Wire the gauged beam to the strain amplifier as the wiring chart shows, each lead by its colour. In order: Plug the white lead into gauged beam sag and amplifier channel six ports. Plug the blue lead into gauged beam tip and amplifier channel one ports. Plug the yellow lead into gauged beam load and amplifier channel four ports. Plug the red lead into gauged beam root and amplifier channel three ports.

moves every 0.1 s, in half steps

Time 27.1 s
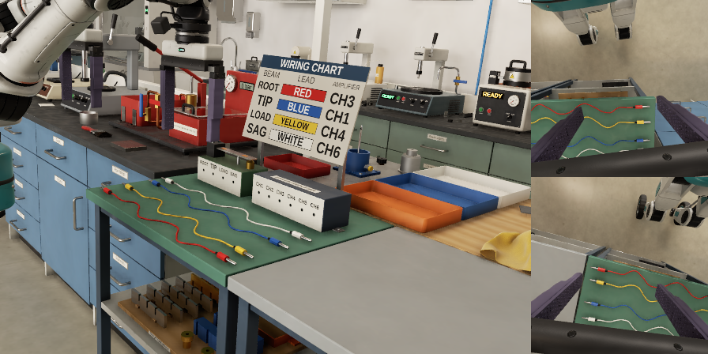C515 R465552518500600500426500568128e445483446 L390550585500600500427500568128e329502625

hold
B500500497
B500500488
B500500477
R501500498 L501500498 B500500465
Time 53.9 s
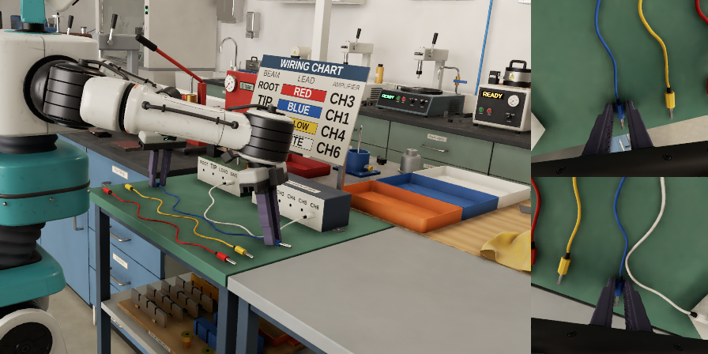C515 R511615542521597487554500584012e502542476 L426615641486597521416500446013e364527638

hold
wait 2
L498504499
R502492501 L498492499e497490500
R502480501500498500500 L498480499500504500500
R500456503501486498500 L502470501500516500500
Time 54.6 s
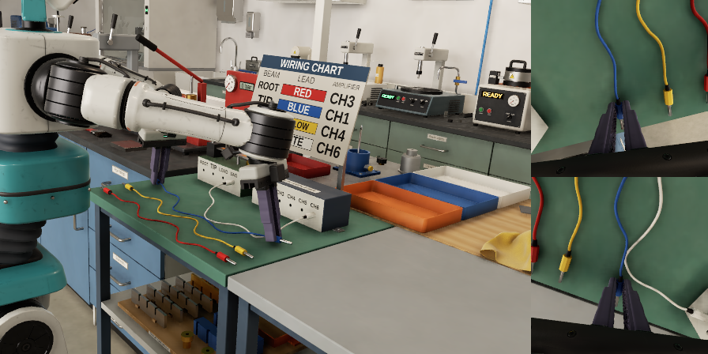C515 R511612542521597487552500585011e502540476 L426613641487597522414500448012e364526638

R498440503500474500500 L502468501500528500500
R495438514500470500500 L504468501500536500500
R490446525500468500500 L504470501500536500500
R483464542497466500500 L507470500499536502500
R480480553498466499500 L512470501499536502500e488480499
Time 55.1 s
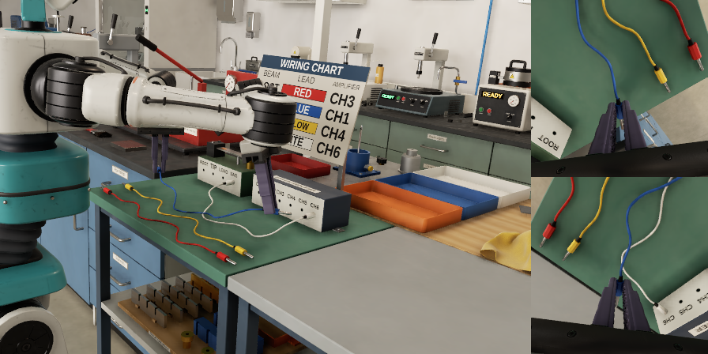C515 R508599549524597493524501597011e503534478 L427604641495597524402500480012e359522639

R478490559500466500500e497494540 L517474501500536500500
R475496559502464501500 L521478499500538500500
R472500559501466498500 L527482498500538500500
R471506561500466500500 L531490499500536500500
R474504563500466500500 L533492500500536500500
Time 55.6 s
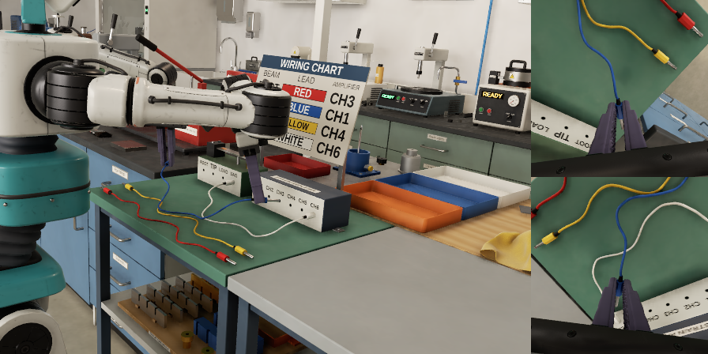C515 R501598566524597501491501600011e501534490 L434599641503597525401499515012e359519638

R476502564502466501500 L533496500500536500500
R475500562503466500500 L532500497501538498500
R476500560503466500500 L534502496500538497500
R475502559500464500500 L534502496498536499500
R473502558500464500500 L534502498500536500500
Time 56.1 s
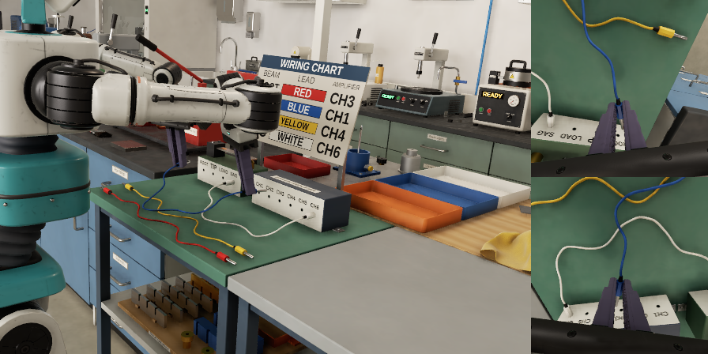C515 R494599583522597510458501591011e497534502 L444599640512597522413500549012e362520638

R472502556501466498500 L531502499500536500500e512498497
R470504558503468500500 L531504496500538500500
R478512559500470500500 L531508499501538498500
R486520555500474500500 L532514504501534498500
R495526539 L529524508500520500500
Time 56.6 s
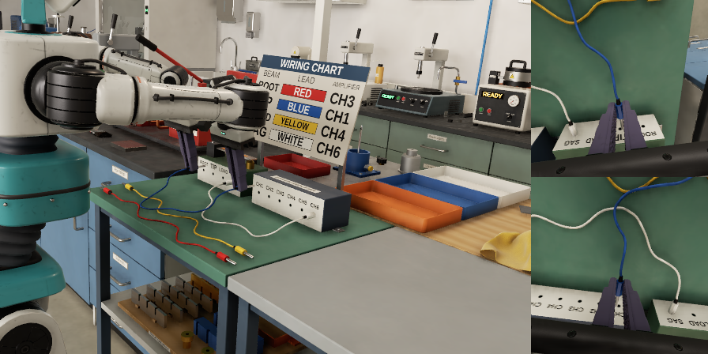C515 R489602599519597515435501576011e492535514 L452602640519597517434500575012e366522637

R504528521503496500500 L524530508
R507524510 L517526508
R505518506 L509518505
R505510504500500500500 L503512502
R504506501 L502506501
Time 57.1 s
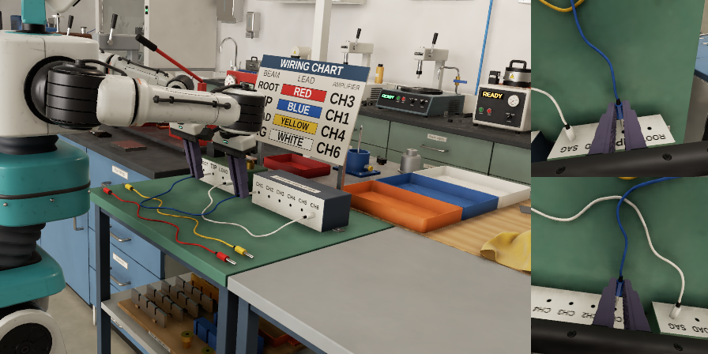C515 R490607601519597516434500575011e490538516 L455607641519597517434500576012e370525636

hold
hold
hold
R503500502 L502500501
R506498505 L503500502
R508498506 L506498505
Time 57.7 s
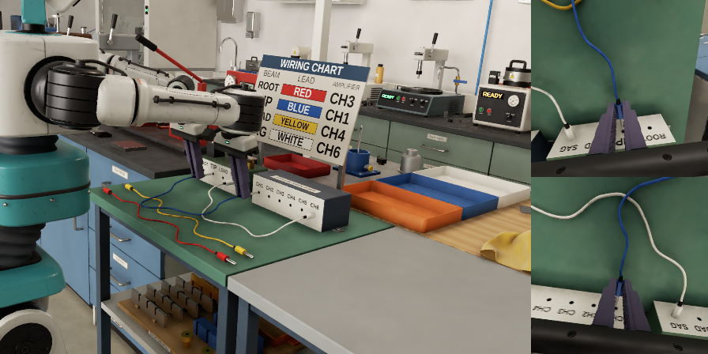C515 R491607602519597516434500576011e490538516 L456607642519597517434500575012e370526636

R508498506 L508498506
R508498506 L508500506
R508498509 L507500508
R508500509 L508500509
R511498509 L510500507
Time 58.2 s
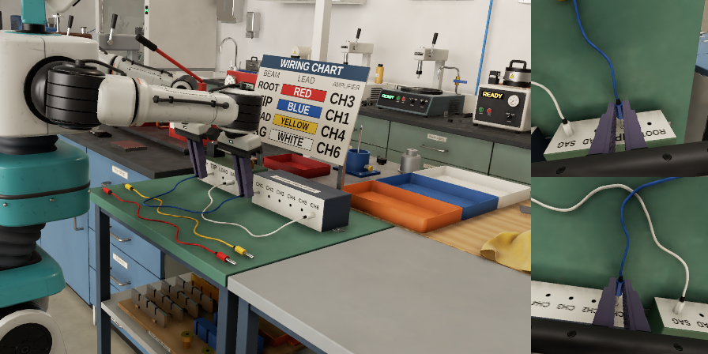C515 R493607604518597516434500575011e489538518 L458607644518597516434500575012e372526636

R511498509 L510498507
R510498507 L510498507
R510498507 L510498507
R513498510501500498500 L510498510
R514498511 L511498511
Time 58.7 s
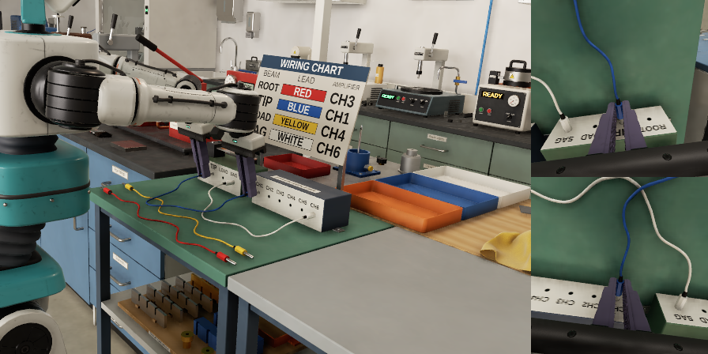C515 R495607605518597515434500575011e487538520 L460607646518597516434500575012e374527635

R513498510 L513498510
R514498511 L513500510
R517498513 L513500513
R521498516 L516500515e508494496
R523500520 L519500517
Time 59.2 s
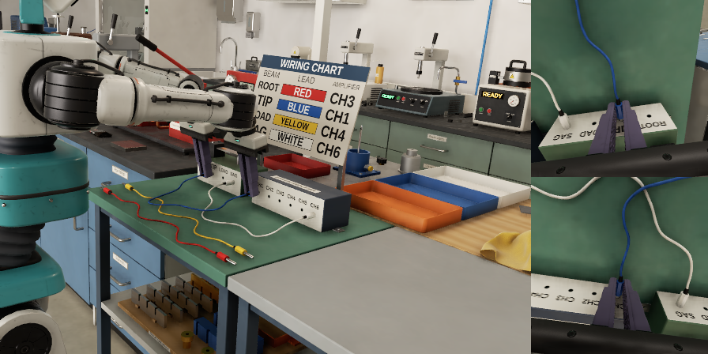C515 R497607606517597515434500575011e486538522 L462607647517597516434500575012e376527634

R523500520 L519500517
R522498517 L518500516
R522498517 L517500513
L517500513
hold
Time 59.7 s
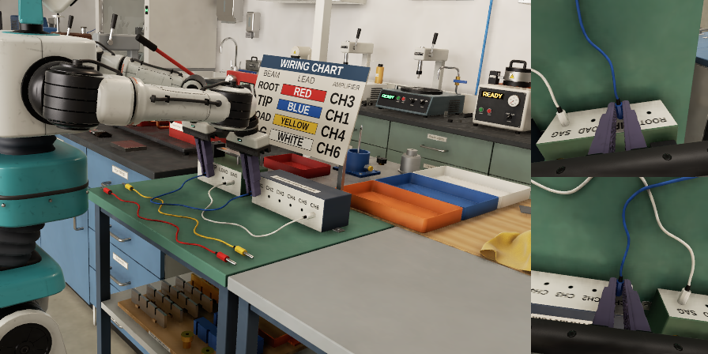C515 R498607607517598514434501575011e484538523 L463607648517597516434499575012e378527633

R517500513 L514500511
R514500511 L510500507
R511500509 L506500505
R508500506 L503500502
R503500502 L498500499
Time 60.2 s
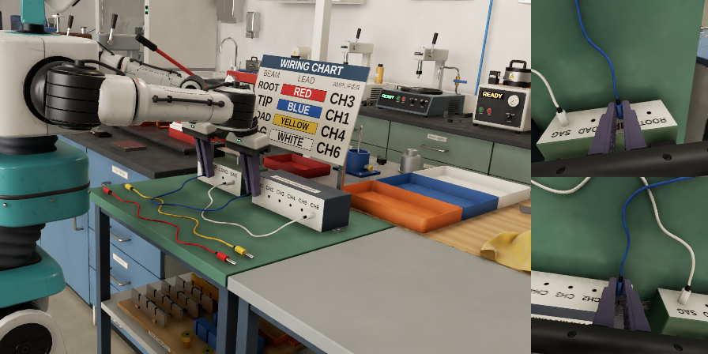C515 R498607607518597515434500575011e485537522 L463607648518597516434500575012e377527634

R501500498 L496498495
R500500497 L495498494
hold
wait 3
R498498496
R496498495
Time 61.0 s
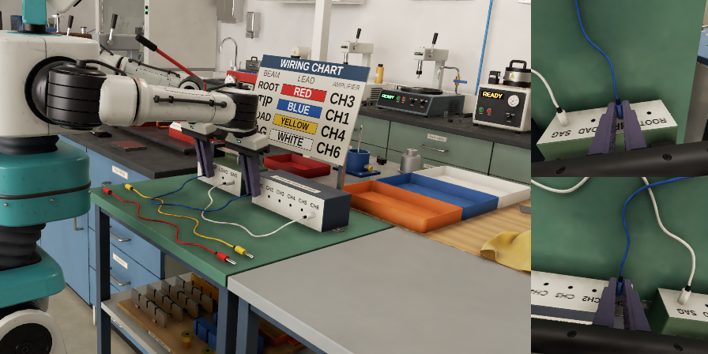C515 R498607607518597516434500575011e486537521 L463608648519597517434500575012e376527634

hold
hold
R498498496 L497498498
R500498497499500502518 L500498500499502502518
R501498498
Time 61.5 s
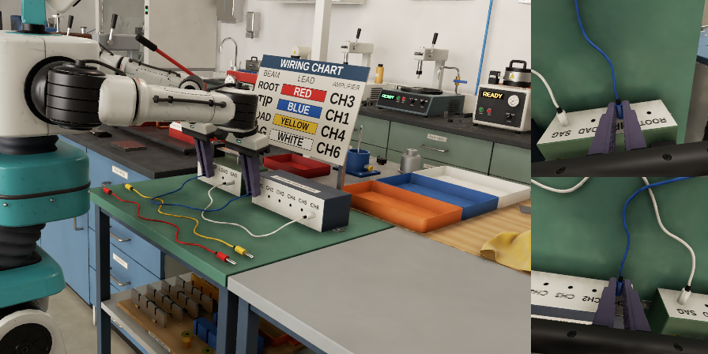C515 R498607607518597516434499575011e486538521 L463607648519597516435500576012e376527634

L502500501500500500500
hold
hold
hold
R497498500 L498498499
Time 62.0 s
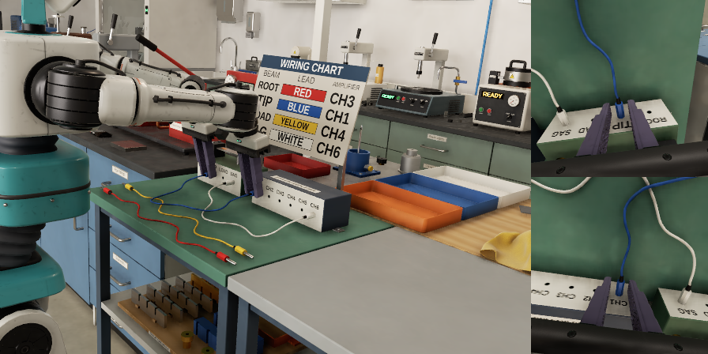C515 R498607607518597516434500575029e486537521 L463607648519597516435500576030e377527634

R496490499 L497492498
R495478496500502500500 L497482498500498500500
R495464484500512500500 L491470495500490500500
R494458468500522500500 L482464494500478500500
R497470452498530499500 L470472490500470500500
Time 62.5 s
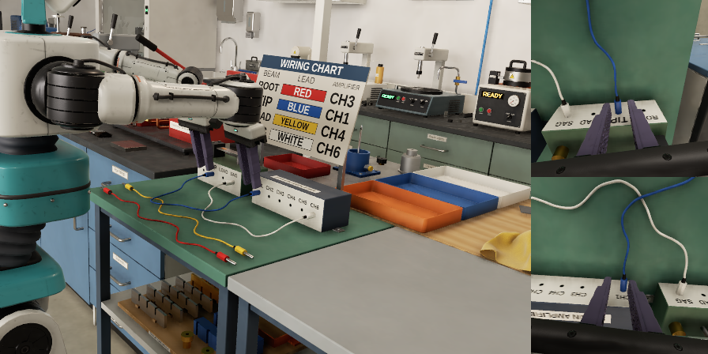C515 R497600603520597515441500581029e489534518 L461601647518597518429500570030e374524635

R498486440498536499500 L461484488500466500500e478478506
R500496437499536502500 L457494487499466502500
R499500436499536502500 L457498484499466502500
R499502433499536502500 L457500484500464500500
R497504432499536502500 L458502483499464502500
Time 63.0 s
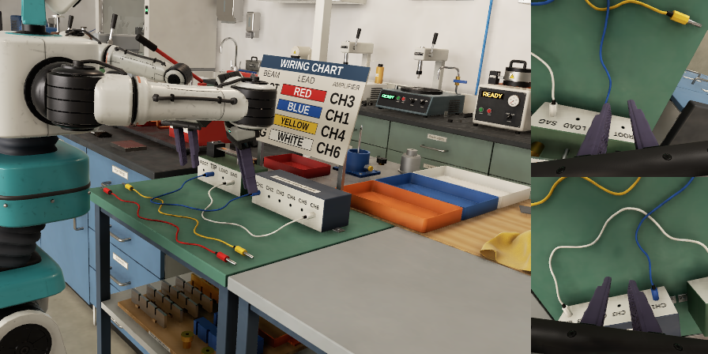C515 R496598586524597507472500596029e495533508 L449599643511597523410500543030e368520636

R499502433499536502500 L458500483499466502500
R500500434499536502500 L458498483500466500500
R503500434497536500500 L457498484500464500500e482490504
R501504433497536500500 L457500484499464502500
R497504435500536500500 L457500484499464502500
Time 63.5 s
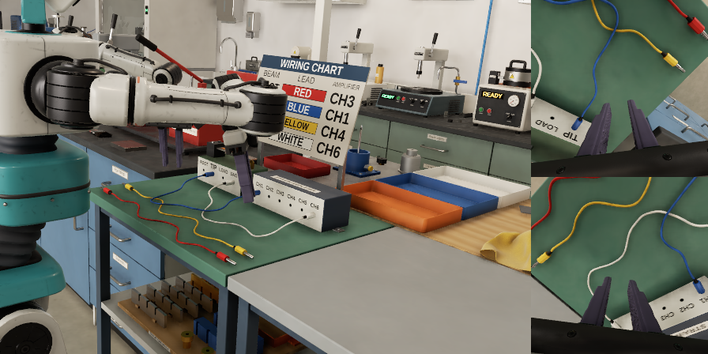C515 R496599566524597498510500600029e500533496 L436599638502597525400500507030e363518638

R494502435500536500500 L455498483497466500500
R493500437499536502500 L456496481498466499500
R495498438499536502500 L456498481500464500500
R496498436497536500500 L457502484499464502500e487492500
R496498436497536500500e507494462 L457504484499464502500
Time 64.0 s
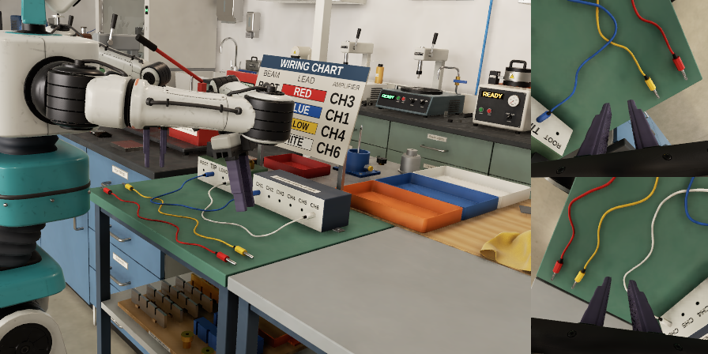C515 R494599548522597489543500590029e502535485 L424599634494597523404501473030e358518639

R496498436500536500500e506484456 L455504480499466502500
R496500436500536500500 L455502480500466500500
R495502438499536502500 L459502481500466500500
R495504441499534502500 L462500483499468502500
R498502450497528500500 L467498487499474502500
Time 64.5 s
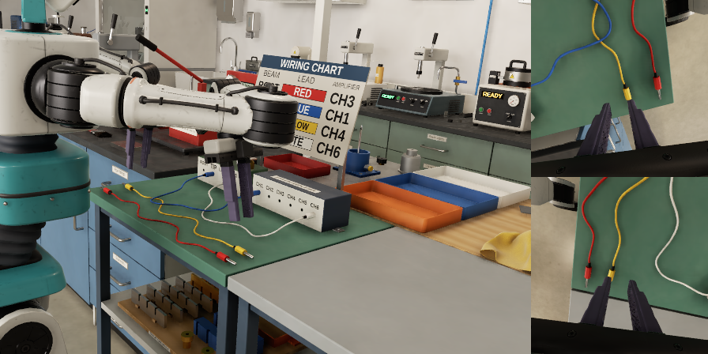C515 R493599531517597483570500571029e503533472 L412599629487597520417500444030e352517639

R499500462497522500500 L473498489500480500500
R500498474500514500500 L482500494500486500500
R499500484500508500500 L490500497499490502500
R499500492
R500500497
